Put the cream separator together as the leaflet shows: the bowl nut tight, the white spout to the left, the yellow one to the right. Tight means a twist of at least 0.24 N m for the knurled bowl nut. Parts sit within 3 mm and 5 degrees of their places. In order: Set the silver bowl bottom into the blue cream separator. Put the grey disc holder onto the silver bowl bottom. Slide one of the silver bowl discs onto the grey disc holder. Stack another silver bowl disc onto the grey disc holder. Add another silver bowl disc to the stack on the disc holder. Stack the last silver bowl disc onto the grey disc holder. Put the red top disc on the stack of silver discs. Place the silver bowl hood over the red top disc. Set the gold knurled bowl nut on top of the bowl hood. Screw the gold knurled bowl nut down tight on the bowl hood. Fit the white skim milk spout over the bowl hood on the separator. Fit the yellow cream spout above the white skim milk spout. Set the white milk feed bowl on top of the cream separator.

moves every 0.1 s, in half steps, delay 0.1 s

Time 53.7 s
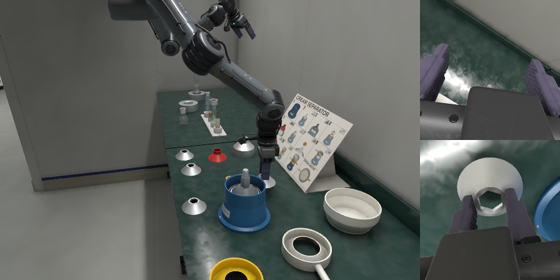C525 R549649486500600501499501400037e494535462 L551543676554575538558499419094e446550661

R500448498
R496450493500498500500
R493450489500496500500
R487452483500494502500
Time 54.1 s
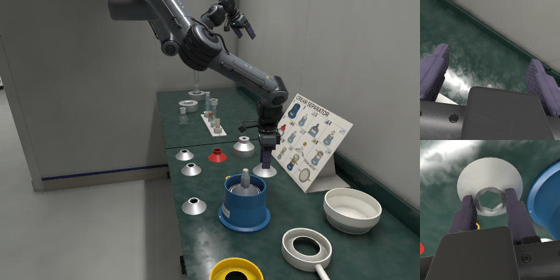C525 R549636485500600501500501400037e492528452 L551543676554575538558499419094e446550661

R484454477500492502500
R485456475500490500500
R485456475500490500500
R483456475500492502500
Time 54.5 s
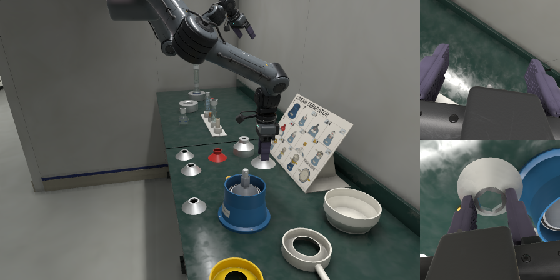C525 R546627481500600501505501400037e490524446 L551543676554575538558499419094e446550661

R483456475500492502500
R485456473500492500500
R484458471500492500500
R482466470500492500500
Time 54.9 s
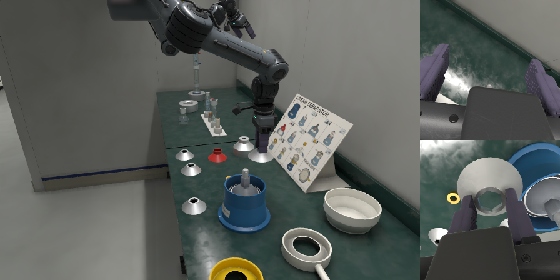C525 R542616474500600501512501401037e486514437 L551543676554575538558499419094e446550661

R479474466500494500500
R475484459500496502500
R476494455500496502500
R476498455
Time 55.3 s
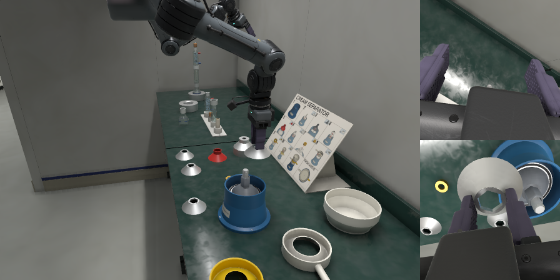C525 R538611467499600501516501401037e482508433 L551543676554575538558499419094e446550661

R473498453500498500500
R473498453500496500500
R472500454502496500500
R474504457
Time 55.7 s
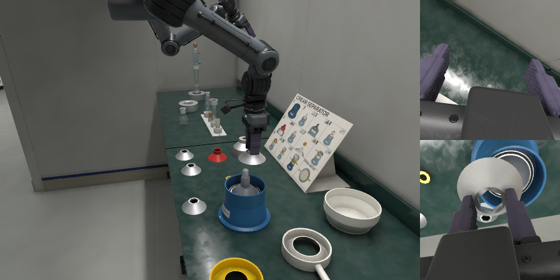C525 R532610457499600501519501402037e478500428 L551543676554575538558499419094e446550661

R478510464500498500500
R485524475
R490536484
R495540495
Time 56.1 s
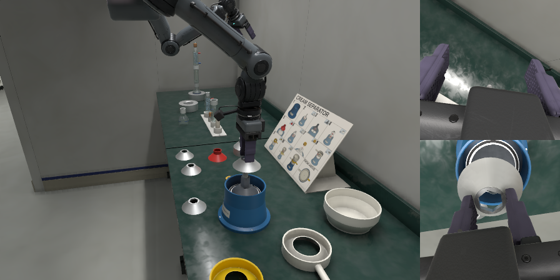C525 R528613449499600501520502402037e475495426 L551543676554575538558499419094e446550661

R498540499
R500536500
R500530500
R502518500
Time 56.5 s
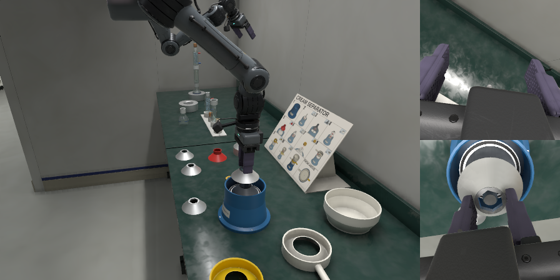C525 R527622448499600502520502402037e476502428 L551543676554575538558499419094e446550661

R502510500e507502502
hold
R500500500
hold
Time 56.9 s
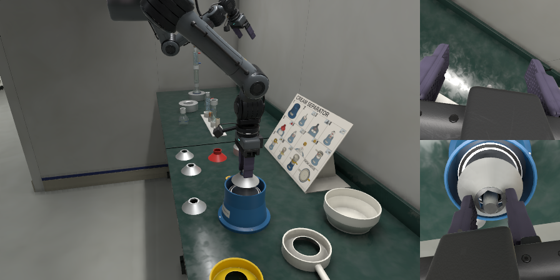C525 R527625448499600501520502402037e477504429 L551543676554575538558499419094e447550661

hold
R502500500
R502502500
R502504500
R500504500
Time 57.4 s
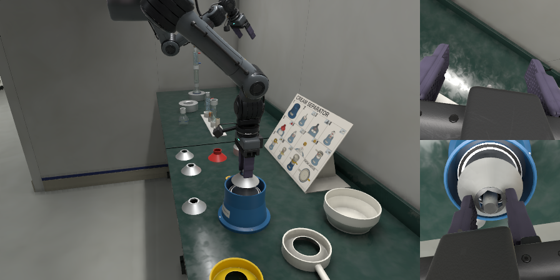C525 R527625448499600501520502402037e477504429 L551543676554575538558499419094e447550661

R498504500
R498504500
R500504500
R500504500
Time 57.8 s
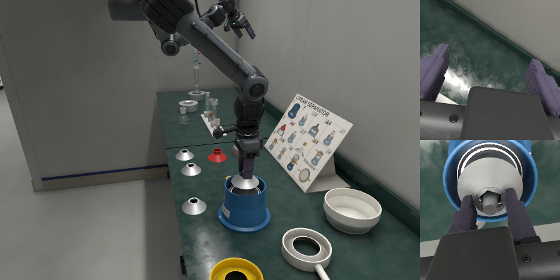C525 R527626448499600501520502402037e477504429 L551543676554575538558499419094e447550661

R500504500
R500506500
R500506500
R500506500
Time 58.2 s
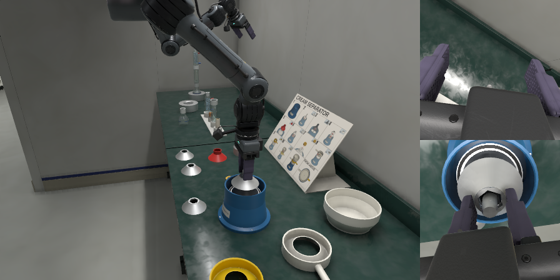C525 R527627448499600501520502402037e477505429 L551543676554575538558499419094e447550661

R500506498
R500506498
R500508500
R500508500
